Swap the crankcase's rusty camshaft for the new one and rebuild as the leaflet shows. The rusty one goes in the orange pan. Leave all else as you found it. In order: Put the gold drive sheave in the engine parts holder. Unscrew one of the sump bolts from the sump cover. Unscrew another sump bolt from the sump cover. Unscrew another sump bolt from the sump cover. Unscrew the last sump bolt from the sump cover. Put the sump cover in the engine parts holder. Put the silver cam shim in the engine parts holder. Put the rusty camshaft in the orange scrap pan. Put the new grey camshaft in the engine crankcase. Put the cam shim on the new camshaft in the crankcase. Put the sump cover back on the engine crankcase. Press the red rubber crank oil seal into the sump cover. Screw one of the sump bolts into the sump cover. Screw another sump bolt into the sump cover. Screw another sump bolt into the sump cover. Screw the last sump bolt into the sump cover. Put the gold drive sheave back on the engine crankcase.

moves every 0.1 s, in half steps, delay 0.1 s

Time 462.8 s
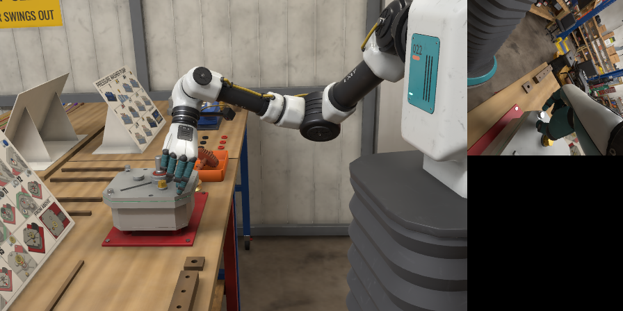C519 R462608509472596496516500401011t515528624i515566625m506544574r490540566l479539560e546577534

R504496498
hold
hold
R499498498502502499500t500503500i500498500
R499498498502504499500t500505500i500496500
R501498497501504502500
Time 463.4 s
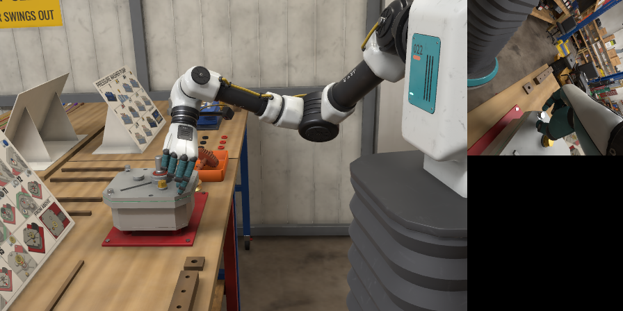C519 R462608509473596496516500401009t515530624i515565625m506544574r490540566l479539560e545577533

R503496496501504502500t500504500i500496500
R504496498500504500500t500504500i500496500
R502498499500504500500t500504500i501495500
R501498497498506501500t500504500i500500499
R501498497499512503500t500503499i501496499
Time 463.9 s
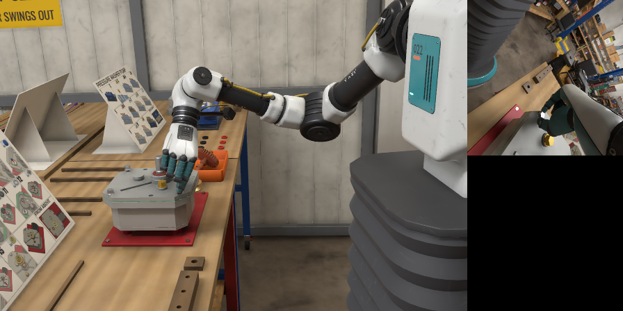C519 R462608509472596497513500401002t515535624i515561626m506544574r490540566l479539560e546577534

R503498496502534504500t501509497i502489497m500500498r500500498l500500498
R503498496502558504500t502515494i503483494m500500497r500500497l501500497
R502498495501582502500t502516494i503482493m500500497r500500497
R501496493500596500500i502482493m500500497r500500497l501501497
R499496494496604497500m500500497r500500497
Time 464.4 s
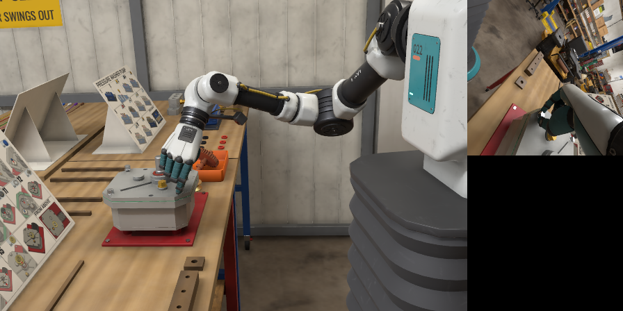C519 R462608509472596509470501405000t514537624i517559625m506544571r490540563l479539557e558577539

R496496495494610492500i502483494m500500497r500500497l500500498
R495496498489606490500t504516494m500500497r500500497l500500498
R495496498487598491500
R496496500488578493500m500500497r500501497l500501498
R498496501489554496500
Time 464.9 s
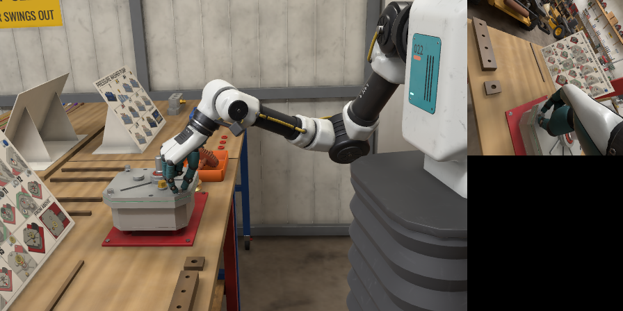C519 R462608509490598518411500454000t514537624i516559625m507544567r490540559l479540553e560591524

R500496500495530498500m500500497l500501498
hold
Rt506517494m500501498r499501499l500501499
hold
hold
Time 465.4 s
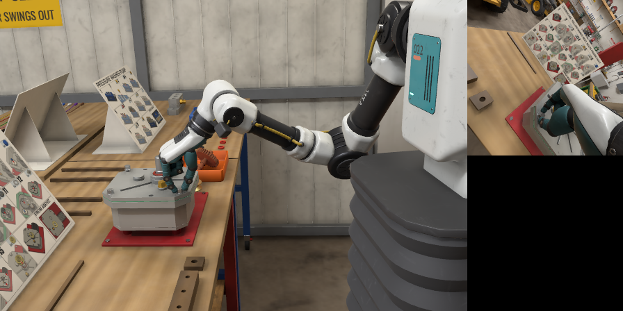C519 R462608508497599514403500477001t513536624i516559625m507545563r490542556l478542551e558595517

Rt504510497i501491497
Rt500501500i500499500
R500496500502498499500t500498500i500502500
R500494500t500496500i500504500
R502484499t500494500i499505500m500500502r500500502l500499501
R501468497t501495500i499505499m500497504r500499504l501497503
R501444497i499502500m500499504r501497504l500499504
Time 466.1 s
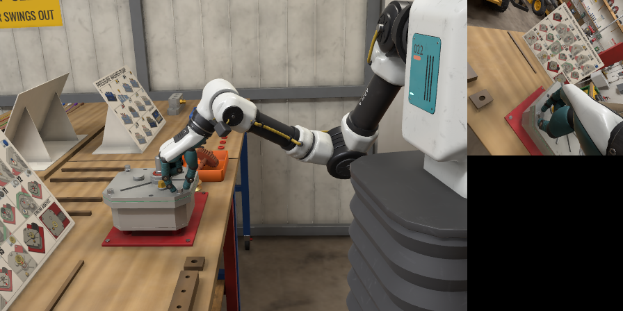C519 R462607509497599515403500477009t513531624i516564626m507545564r490542557l478541552e557594518

R500428496498502501500m500499507r500499506l501498504
R501432497t501499500l501499505
R501450497m500501504r500501503
R501472497m500500502r500500502
Rm499500502r500500502l500500501
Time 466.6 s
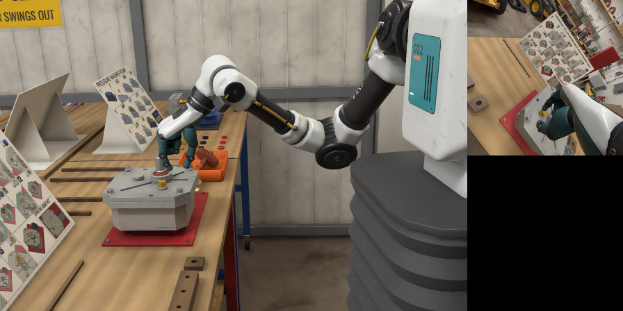C519 R462594509496599514403500478011t514528624i515566626m507543572r490540564l479539558e552590522

hold
Rm500500502
Rm500500501
B500498500
B498492500
B496483500
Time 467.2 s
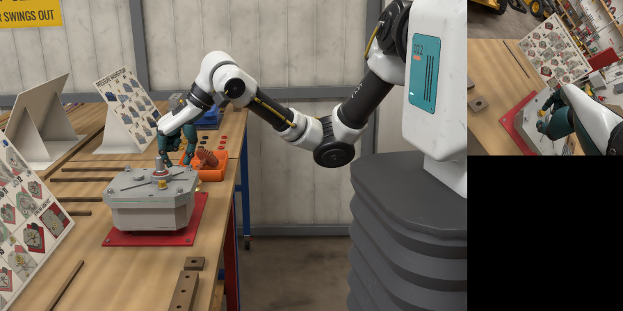C519 R462593509497599514403500478011t515528624i515566626m506543574r490540566l479539559e551589522

B495474499
B494467499
B492463500
B492461500
B492461499
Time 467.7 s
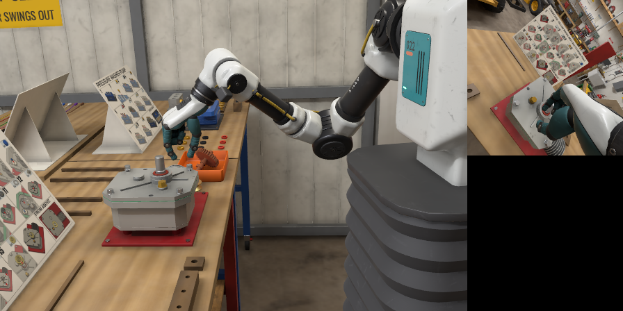C519 R464593526497599514402500478011t515528624i515566626m506543574r490540566l479539559e553589542

B493465499
B493469500
B495475500
B497485499
B499493499
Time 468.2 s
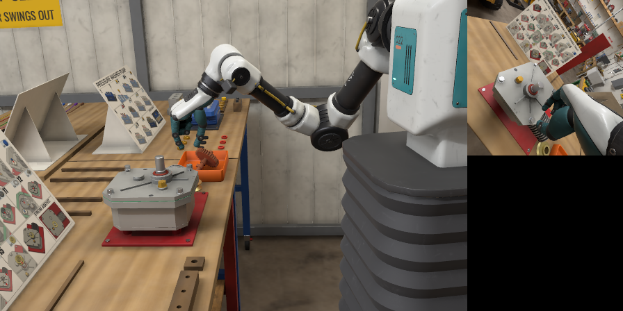C519 R466593543497599514402500478011t515528624i515566626m506543574r490540566l479539559e555590555

hold
hold
hold
hold
hold
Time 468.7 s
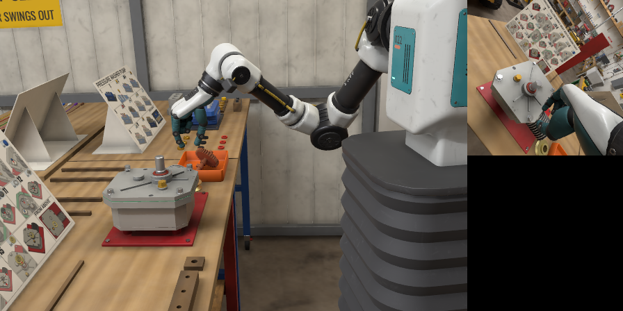C519 R466592543497599514402500478011t515528624i515566626m506543574r490540566l479539559e555590556

hold
hold
hold
R500496496
hold
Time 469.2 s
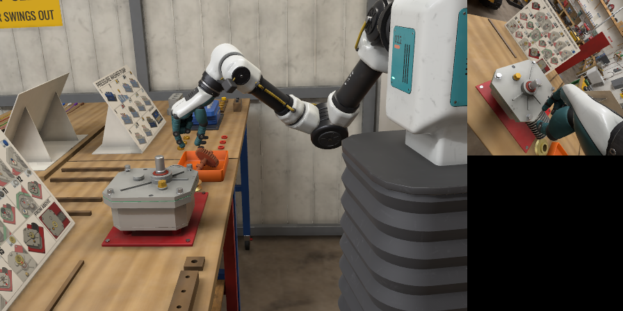C519 R466593544497599514402500478011t515528624i515566626m506543574r490540566l479539559e555589557

hold
hold
hold
R501498497503494501500
R501500497504486500500
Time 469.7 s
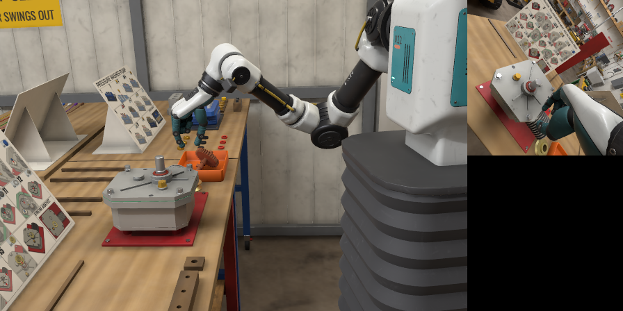C519 R466593544497599514402500478011t515528624i515566626m506543574r490540566l479539559e555589557

R501502497507472501500
R501504497511458504500
R503506496512442506500
R503506496511430508500
R502508499509424509500
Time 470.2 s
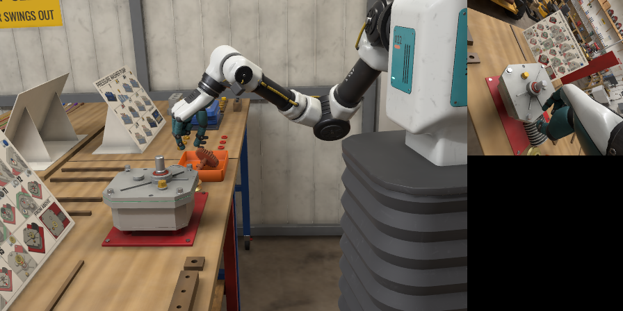C519 R466594544490598519412500453011t515528624i515566626m506543574r490540566l479539559e558585564

R502508499507422510500
R500508500505422506500
R500508500503420505500
R498508501501422502500
R497508504500424500500
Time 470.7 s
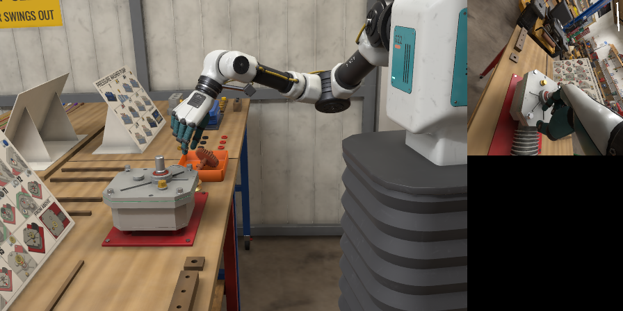C519 R465597544472595512465501406011t515528624i515566626m506543574r490540566l479539559e559570578

R496508502499434498500
R497510499498446496500
R499512498498462496500
R501512497499476498500
R502508499
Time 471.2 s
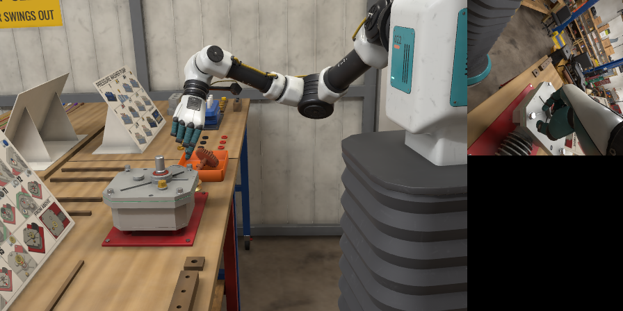C519 R464600545471596497510500401011t515528624i515566626m506543574r490540566l479539559e548574570

R502502499502496499500
hold
hold
hold
hold
hold
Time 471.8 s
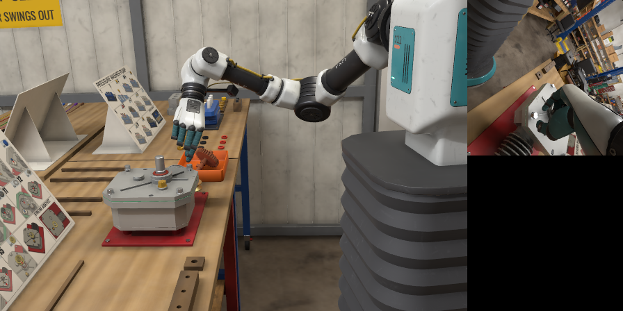C519 R465601545472596496514500401011t515528624i515566626m506543574r490540566l479539559e547575569

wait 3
R504510498
R504522498
R504528498
R502526499
R502516499
hold
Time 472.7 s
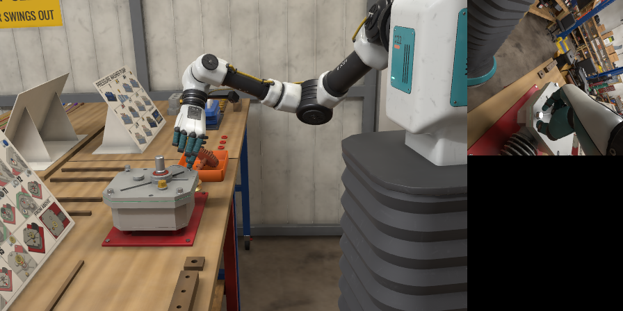C519 R465607545472596496514500401011t515528624i515566626m506543574r490540566l479539559e549577568

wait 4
R503496496
hold
hold
R501496497
hold
hold
R501496497500502500500t500504500i500494500
R500496500500504500500
Rt500504500i500493499
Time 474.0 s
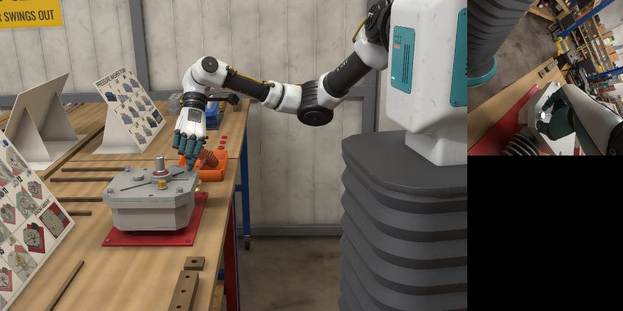C519 R465607545472596496513500401008t515530624i515563626m506543574r490540566l479539559e549577568

R502496499500504500500t501504500i501493499
R503498496498504501500t500504500i500498499
R502498499501504502500t500504500i500499500
R502498499501508502500t500502499i501496499
R501496497501514502500t501508497i502488496m500500498r500500498l500501499
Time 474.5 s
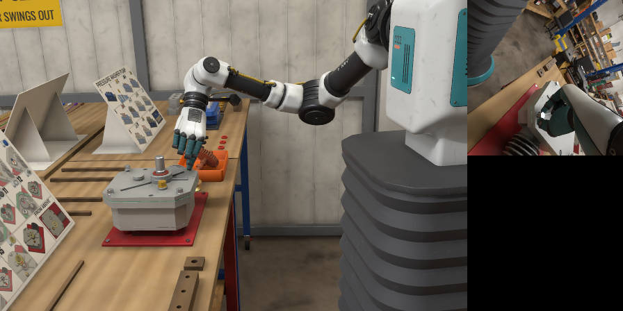C519 R465607545471596497510500401002t515534624i516560626m506543574r490540566l479539559e550577569

R503498496501538502500t502513495i503482493m500500497r500500497l501500497
R503498496502562504500t502515495i503481493m500500497r500500497l501501497
R502496495501584502500m500500497r500500497
R501496493497596499500m500500497r500500497l501501498
R499496494496606495500m500500497l500500498
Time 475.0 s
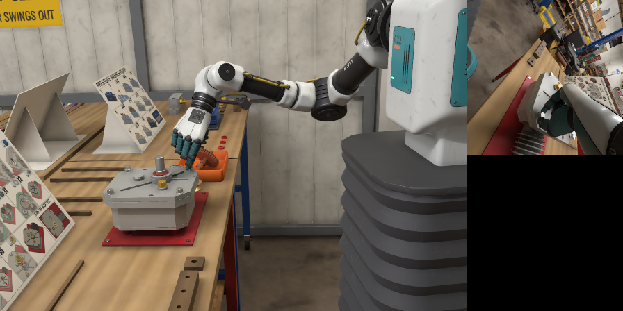C519 R465607544471595509473501404000t515536624i516558626m506544571r490540562l479540556e559576573

R496496495491610491500m500500497r500500497l500500498
R496496497485616487500
R496496500479620488500i503483493m500500497r500501497l500501498
R498496501473620491500
R499496503467620496500m500500497l500501498
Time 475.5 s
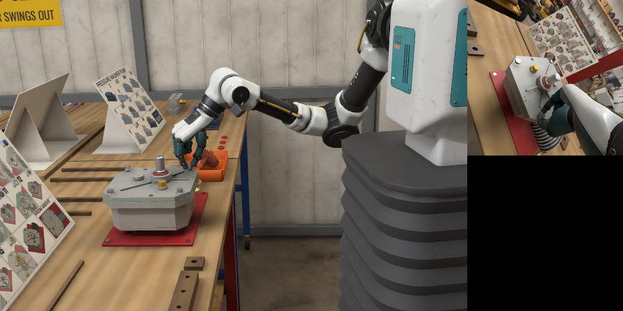C519 R464607544493599516407499464000t515535624i516558626m506544567r490540558l479540553e562592557

R502496504466620503500
R504496505465622510500m500501498r500501499l500501499
R507496501470620517500
R508498498475622521500
R509498496482618522500m500500499r499501499
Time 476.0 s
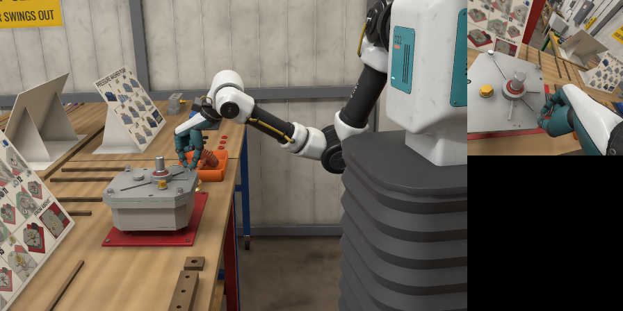C519 R465607545490599489426500567001t515535624i516558625m506545563r490542556l478542551e557601531

R508498494489610519500
R505498493495592513500
R503496492498566510500
R502496495500538504500
R502496495501518502500
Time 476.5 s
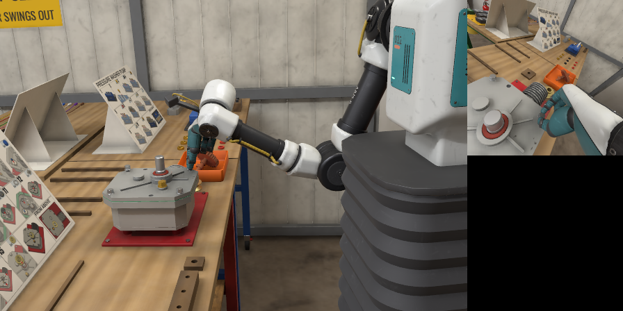C519 R465607545471596497489500599001t514535624i516558625m506545563r490543556l478542551e551602515

R501496497500506500500t504515495r500501500
hold
R501496497
Rt503511496i502488496
Rt501503499i501497499
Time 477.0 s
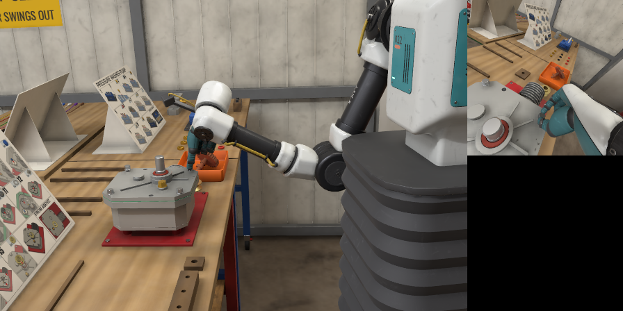C519 R465607545470596499497500600001t514535624i516558625m506545563r490543556l478542551e550601513

Rt500499500i500501500
R501496497500492500500t500497500i500503500
R501496497501476497500t500495500i499505500m500500501r500499500
R501498502501448493500t501494500i499506499m500500502r500500503l500500503
R499498503503424488500t501496501i499504500m500499507r500498506l501498505
R499496503507404483500m500499505r500499504l501497504
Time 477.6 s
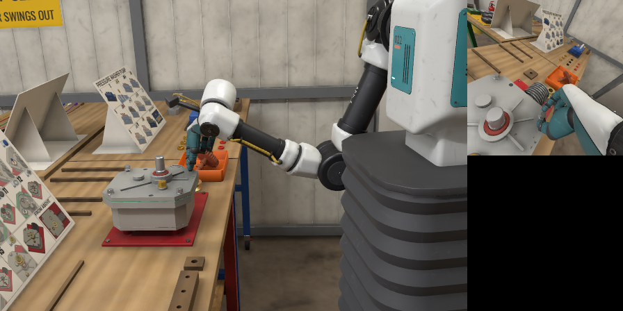C519 R465607544474596493475500597010t514529624i515565625m506545564r490543558l478542553e552602516

R497494499515394480500m500499507r500498505l501498504
R496494497521388479500i500499500m500500505r500499505l500499504
R495496494526386481500m500500505r500499503l500500503
R497496493529386486500r500500502
R500496491531386491500
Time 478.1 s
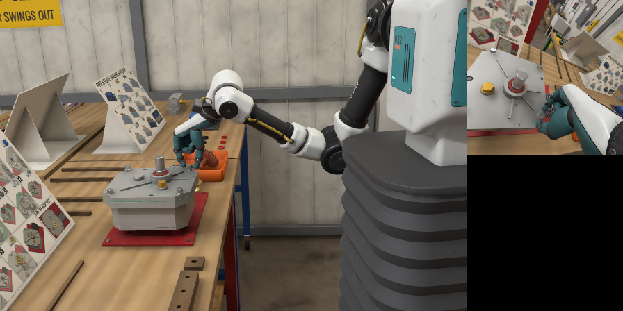C519 R465607545498600497408500540011t515528625i515566626m507543573r490540565l478539559e557600537

R503496492533388500500
R505498493531388505500
R506498495527388509500
R507498497521386512500
R505498497514390511500
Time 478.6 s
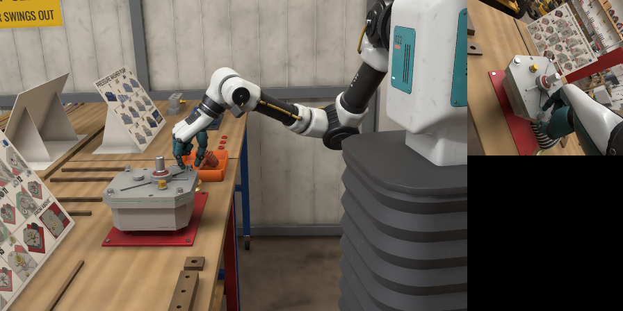C519 R465607544489597519414500449011t515528625i515566626m507543574r490540566l478539559e562591558

R504498500507394510500
R502498504503396507500
R500498504499398503500
R497496504497406499500
R498494501497418495500
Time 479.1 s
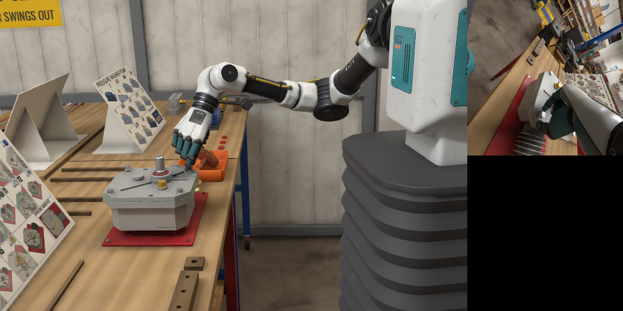C519 R465607545470595503492501400011t515528625i515565626m507543574r490540566l478539559e555576572

R499494498497446495500
R501496497498474496500
hold
hold
hold
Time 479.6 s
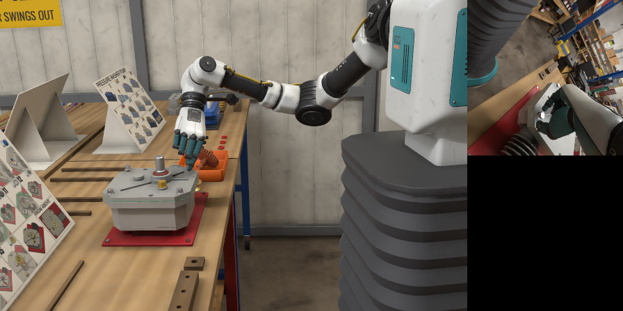C519 R465607545472596495517499401011t515528625i515565626m507543574r490540566l478539559e548577567

hold
hold
R499498498
hold
hold
hold
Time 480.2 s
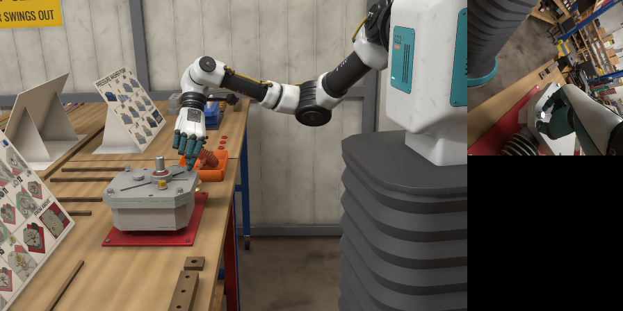C519 R465607545472596495517499401011t515528625i515565626m507543574r490540566l478539559e547577567

Rt500507500i500494500
R504498498503502501500
R504498498503504501500t500507500i501494500
Rt500506500i500497500
R502496499500504500500t500506499i500499499
R501496497498504501500t501506498i502492498m500500499
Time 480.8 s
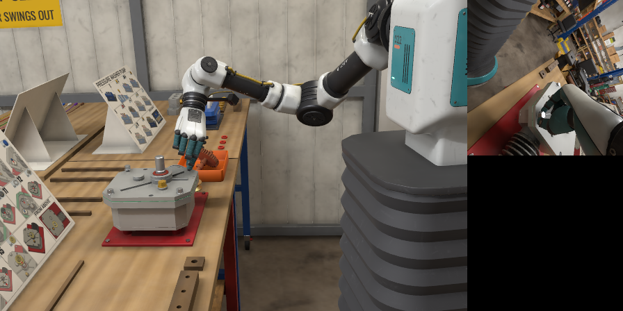C519 R465607545472596496515501401001t515535625i515561626m507543574r490540566l478539559e548577568

R501498497498508501500t501512495i502485495m500500497r500500497l501500498
R501496497501514502500t502517493i503480492
R503496496502538504500i503481493m500500497r500500497l501501497
R503496496502562504500m500500497r500500497
R502496495501584502500m500500497l500500498
